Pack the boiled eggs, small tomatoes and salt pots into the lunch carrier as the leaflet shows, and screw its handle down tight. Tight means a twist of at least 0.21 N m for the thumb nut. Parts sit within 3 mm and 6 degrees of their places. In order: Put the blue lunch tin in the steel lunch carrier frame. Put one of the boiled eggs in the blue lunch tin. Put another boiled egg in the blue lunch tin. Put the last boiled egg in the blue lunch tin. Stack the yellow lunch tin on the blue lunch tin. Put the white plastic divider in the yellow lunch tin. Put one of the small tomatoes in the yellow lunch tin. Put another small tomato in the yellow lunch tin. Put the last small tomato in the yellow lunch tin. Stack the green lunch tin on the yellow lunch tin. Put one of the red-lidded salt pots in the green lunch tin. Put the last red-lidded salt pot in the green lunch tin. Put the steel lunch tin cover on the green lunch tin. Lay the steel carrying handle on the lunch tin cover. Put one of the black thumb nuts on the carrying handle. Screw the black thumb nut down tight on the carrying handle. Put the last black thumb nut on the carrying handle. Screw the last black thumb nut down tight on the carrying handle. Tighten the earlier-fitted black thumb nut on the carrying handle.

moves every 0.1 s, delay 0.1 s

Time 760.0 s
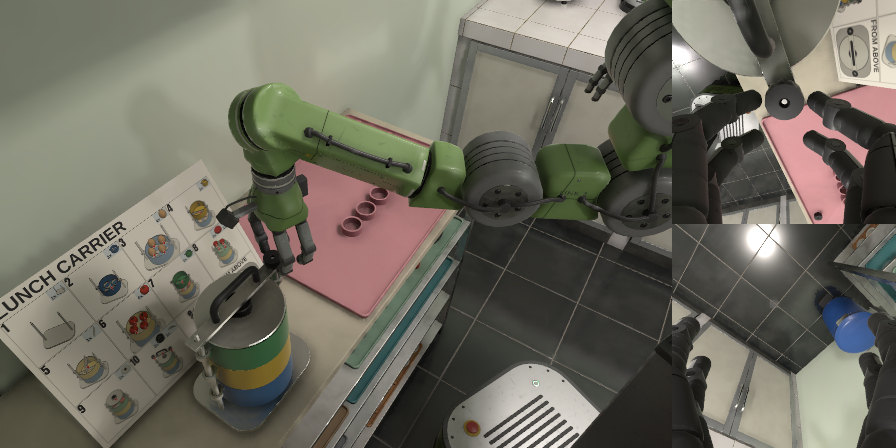C547 R667670517499600500401499488126t518426647i518574647m482574647r482426647e668626443 L475659378501600500443500582033t519525646i518475646m482476646r482524647e549615371

Lt500496500i500504500m500505500r500495500
Lt500496500i500504500m500505500r500495500
Lt500501500i500504500m500505500r500495500
Li500499500m500505500r500495500
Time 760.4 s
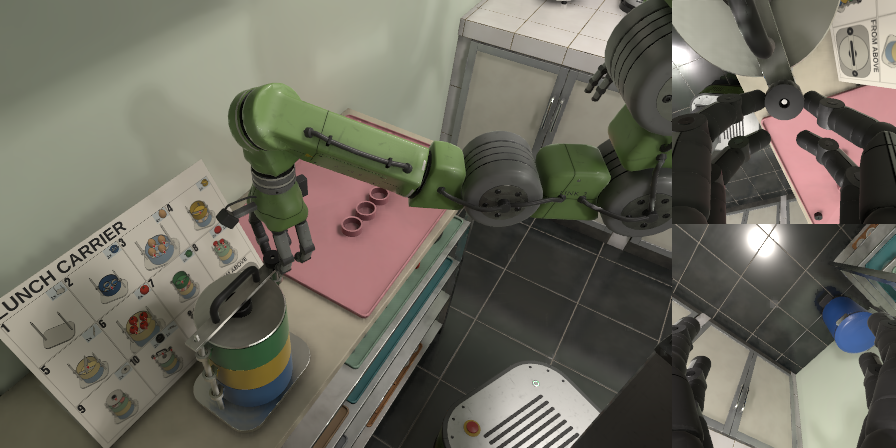C547 R667670517499600500401499488126t518426647i518574647m482574647r482426647e668626443 L475659378501600500443500582026t519521646i518479646m482482646r482518647e549615372

Lm500505500r500495500
Lm500505500r500495500
Lm500505500r500495500
Lm500505500r500495500
